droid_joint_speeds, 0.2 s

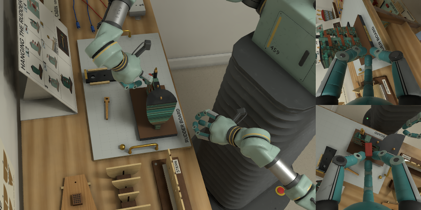R joints 107 31 -120 75 -91 123 115, 465 -230 224, -54 5 -84, 45 86 -24, 13, tips 0 -14 147, 14 8 147, -11 6 145. L joints 39 34 -65 128 -136 59 -161, 346 -61 101, 6 -83 -55, -73 34 -60, 9, tips 0 12 146, 11 -6 147, -11 -6 147. Torso joints 366. Base. Camera 975 382 1215, -41 -42 -81, -80 60 9

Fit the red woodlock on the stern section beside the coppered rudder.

[-0.28, 0.22, 0.01, -0.39, 0.28, 0.13, 0.43, 1.00, 0.000, 0.000, 0.000, 0.000, 0.000, 0.000, 0.000, 0.000, 0.000, 0.00, 0.00, 0.00, 0.00, 0.00, 0.00, 0.00, 0.94, 0.000, 0.000, 0.000, 0.000, 0.000, 0.000, 0.000, 0.000, 0.000, 0.000, 0.000, 0.000, 0.00]
